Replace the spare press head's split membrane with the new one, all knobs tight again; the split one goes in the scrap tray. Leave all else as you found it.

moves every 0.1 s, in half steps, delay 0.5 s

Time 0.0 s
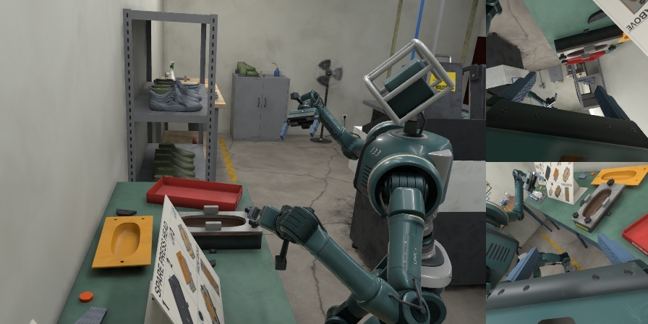C518 R556596625470552420416525548110e627619679 L525620488484545588409459504110e593640435

hold
R500494500 L500494500
R500482500e500482500 L500482500e500482500
R500466500e500464500 L500466500e500464500
R500452500e498454501 L500452500e499454498
R500448500e494454500 L500448500e495454497
R500452500e496456501 L500452500e498456499
R500458500e500458500 L500458500e500458500
R500462500e502460499 L500462500e502460501
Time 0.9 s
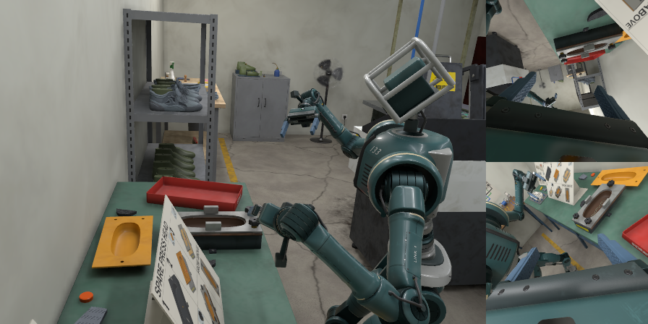C518 R556593625470552420416525548110e627617679 L525617488484545588409459504110e593639435

R500470500e506462498 L500470500e506464505
R500484500e508476500 L500484500e506478505
hold
hold
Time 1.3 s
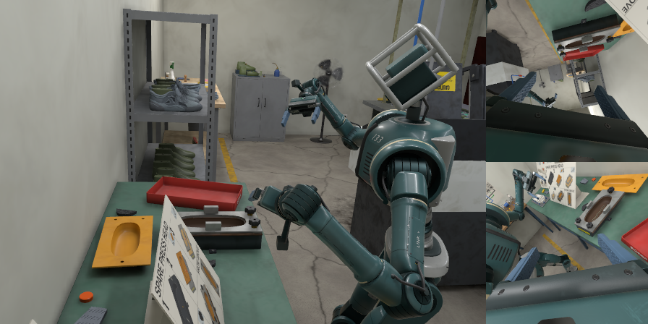C518 R556583625470552420416525548110e626608679 L525607488484545588409459504110e593629434

hold
hold
hold
B504497503
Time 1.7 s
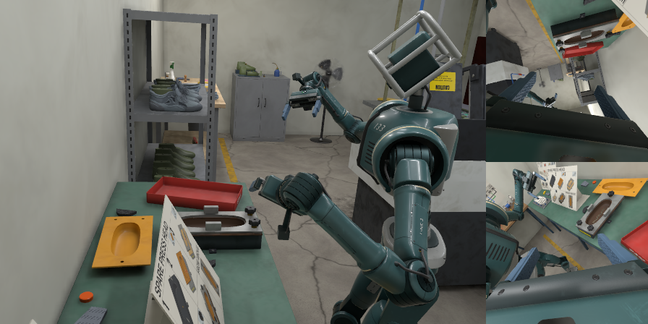C518 R557578625470552420416525548110e627600679 L525602488484545588409459504110e593622435

L500500500 B513491510
B523484518
B532477525
B539472531
B545469535
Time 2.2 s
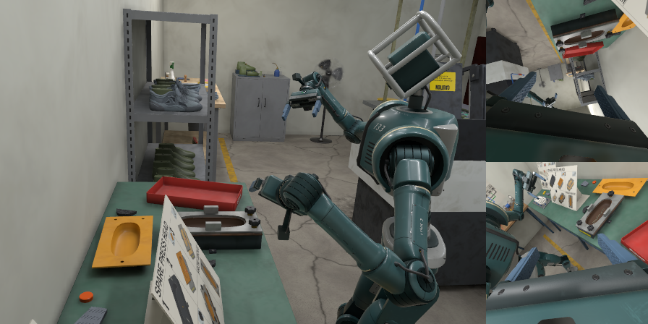C518 R557578625470552420416525548110e627600679 L525602488484545588409459504110e593622435

B548468537
B549467538
B547468537
B543470534
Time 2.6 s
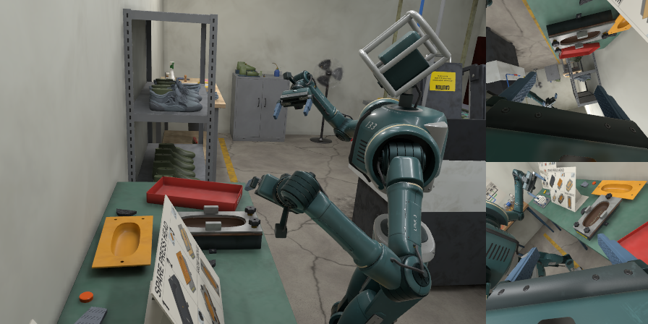C518 R547578629473552419414525544110e615600686 L521602490479545587409459500110e592622441

B537474529
B529480523
B520486516
B511493509
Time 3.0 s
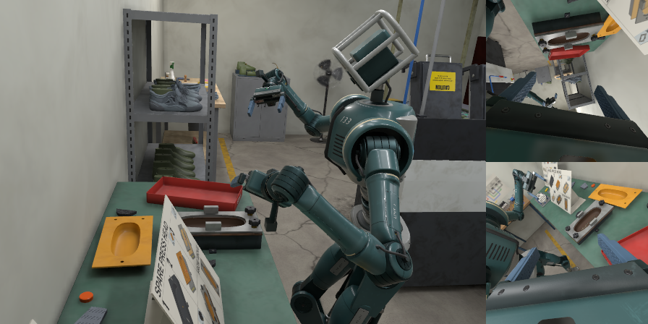C518 R522578637482552416410525535110e584600701 L512602496470545584409459490110e588622455

hold
hold
hold
hold
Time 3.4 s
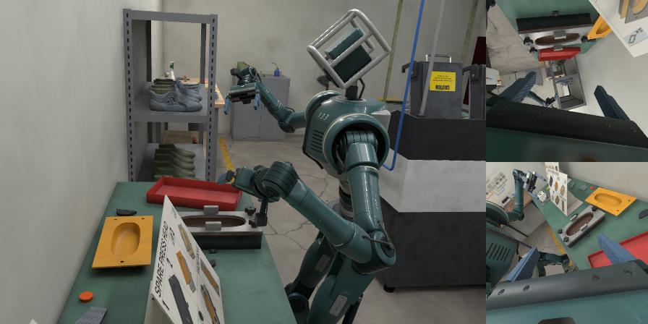C518 R500578642490552415407525526110e554600712 L503602501463545581411459482110e582622467

hold
hold
hold
L505510518492504498460
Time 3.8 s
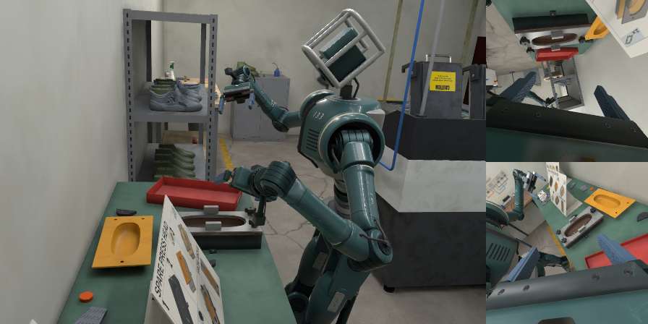C518 R498578641491552415406525525110e553600712 L502602501462545581411459481110e582622467

L509522536482508497460
L514532552474512497460
L516536557468514497460
L518538561466514495467
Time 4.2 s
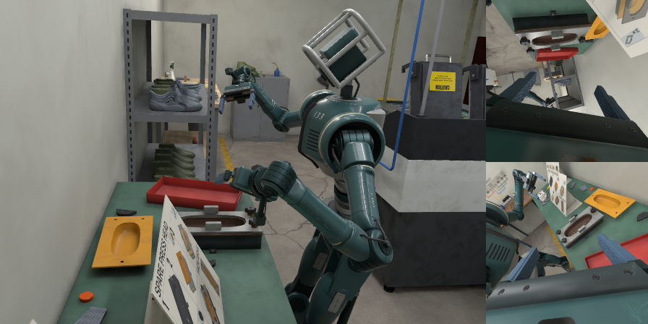C518 R498578642491552415406525525110e553600712 L502602501462545581411459481110e582622467

L516536561468514495500
L516536561468514495500
L516536559468514495500
L516536559468514495500
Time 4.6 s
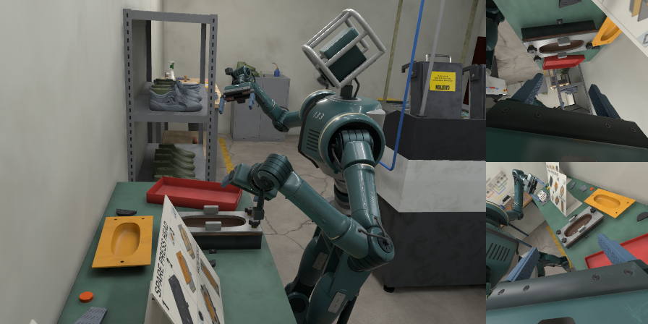C518 R498578642491552415406525525110e553600712 L504607509468557576409459492082e582620466

L514536560468514495500e432466494
L514536558468514495500e413508521
L512536560468514495500
L512536560468514495500
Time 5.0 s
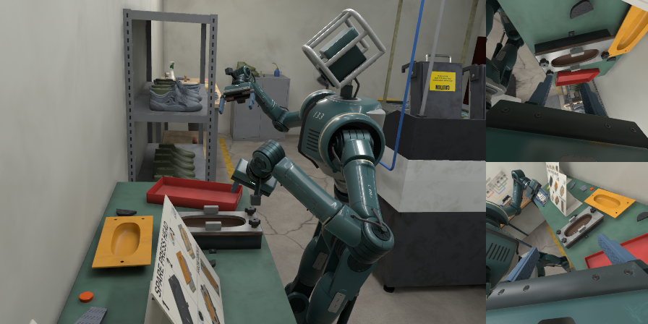C518 R498578642491552415406525525110e553600712 L507615522478576562408464512054e579612461

L516538560468516495500e400528559
L518542555468516495500e410508555
L520544549468514495500e418494553
L524546545468514495500e424488555
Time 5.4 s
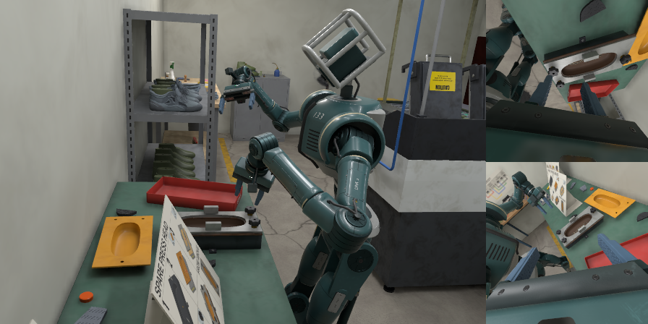C518 R498578642491552415406525525110e553600712 L510624536489590541409474531054e560607462

L523546541470514495500e430486556
L519538533476510497500e444486546
L513528524484514499500e459478531
L508514512492546498500e468446505
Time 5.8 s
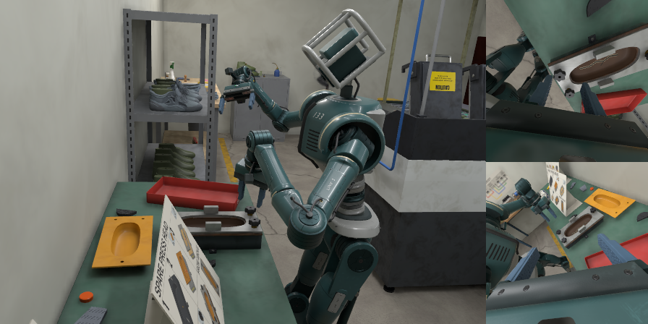C518 R498578642491552415406525525110e553600712 L513631547495597522412485545054e544611471

L504504504496582498500e478440489
L502500498500600500500
L500500500500604500500
L500500500500604500500
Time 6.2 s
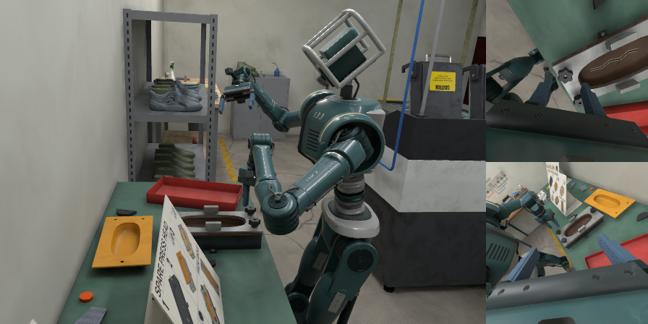C518 R498578642491552415406525525110e553600712 L517640556499600501417499556054e527607483

L500500500500604500500
L500500500500604500500
L500500500500604500500
L500498500500604500500
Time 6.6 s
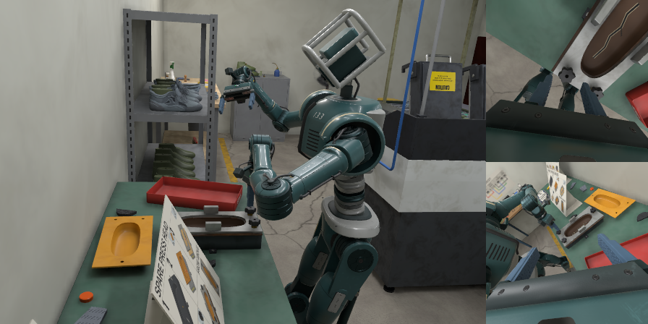C518 R498578642491552415406525525110e553600712 L518641556500600500468500595054e525598482

L500500500500596500500
L500500500500562500500
hold
hold
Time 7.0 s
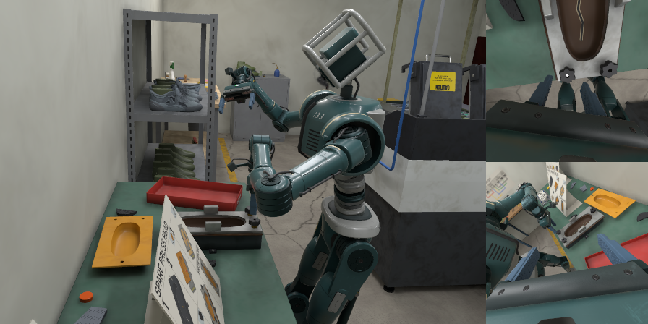C518 R498578642491552415406525525110e553600712 L518641556500600500542500591054e524595481

L500500500
hold
hold
L502520500498502500500
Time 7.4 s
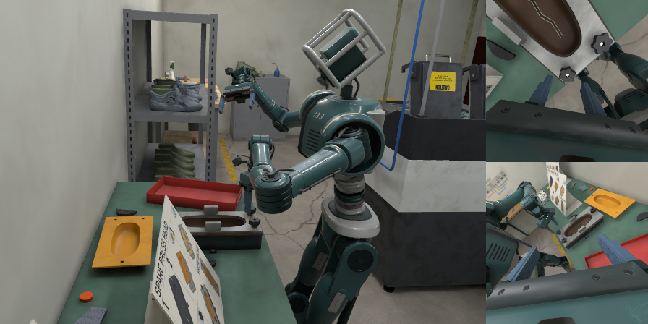C518 R498578642491552415406525525110e553600712 L518641556500600500578500562054e524594481

L502538502498504500500
L500548502500504500500
L500546502
L500540500
L500532500
L500518500
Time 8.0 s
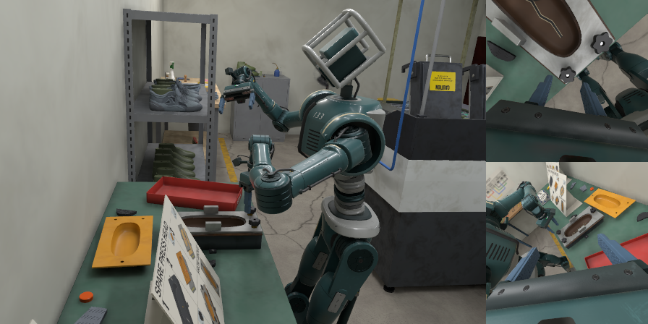C518 R498578642491552415406525525110e553600712 L518643556500600499579500562054e524596482

L500506500
hold
L500500500500500500460
L500500500500500500460
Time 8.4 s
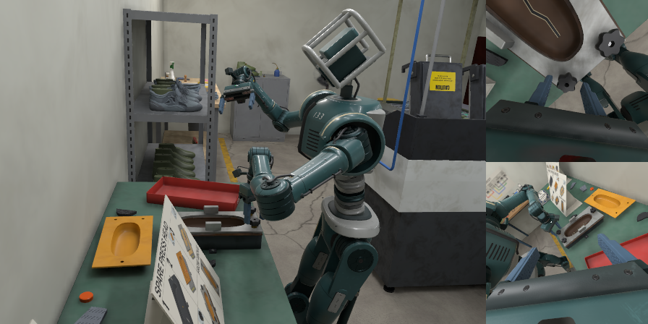C518 R498578642491552415406525525110e553600712 L518653556500600500580500561054e526600482

L500500500500500500460
L500500500500500500460
L500500500500500500490
L500500500500500500490
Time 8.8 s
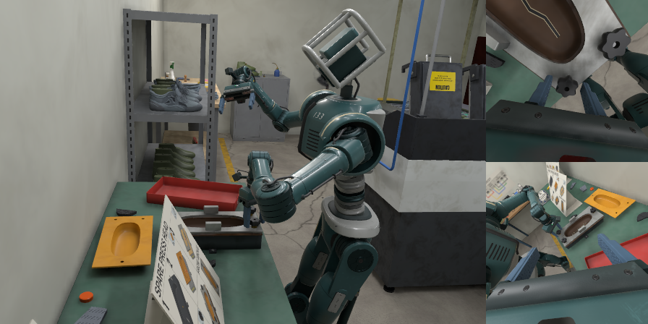C518 R498578642491552415406525525110e553600712 L518654556500600500580500561052e526600481

L500500500500494500490
L500500500500458500500
L500498500500418500500
L500498500500398500500
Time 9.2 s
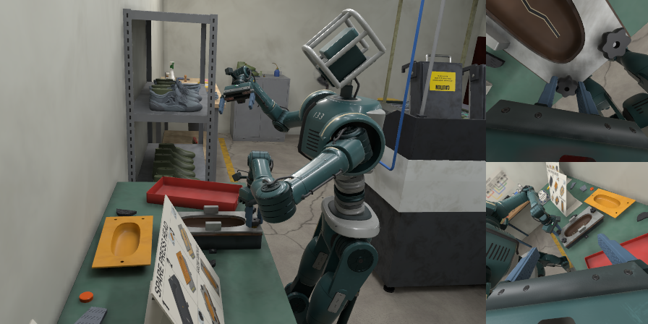C518 R498578642491552415406525525110e553600712 L518654556500600500580500561036e526600481

L500498500500394500500
L500498500500394500500
L500498500500394500500
L500496502502392500500
L500496502502392500500
